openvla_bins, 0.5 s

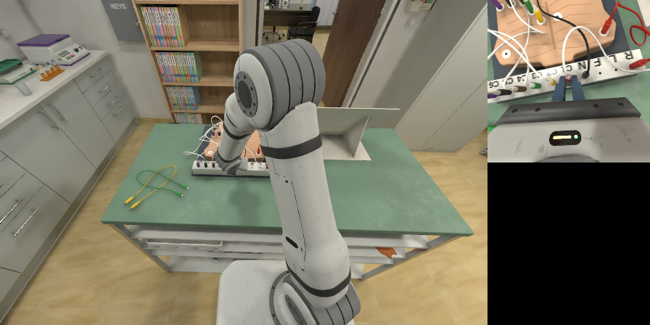R -33 13 824, 9 13 99, 99 13 -10, 11. Base. Head 0 48. Camera 690, 0 -67 -74

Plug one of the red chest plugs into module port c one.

128 134 134 128 128 128 0 128 128 128 128 128
